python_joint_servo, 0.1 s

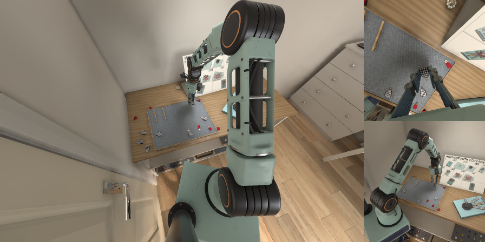R joints -14 47 12 92 -13 42 -43, 533 206 92, 1 0 -100, 97 -26 1, 25. Torso joints 430. Base. Camera -14 150 731, 50 11 -86, 22 -98 0
arm.servo_j([-0.245, 0.814, 0.201, 1.609, -0.220, 0.733, -0.759])
arm.gripper.move(0.025)
torso.move(0.430)
base.move(0.000, 0.000, 0.000)

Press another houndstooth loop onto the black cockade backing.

arm.servo_j([-0.107, 0.800, 0.222, 1.634, -0.239, 0.727, -0.920])
arm.gripper.move(0.000)
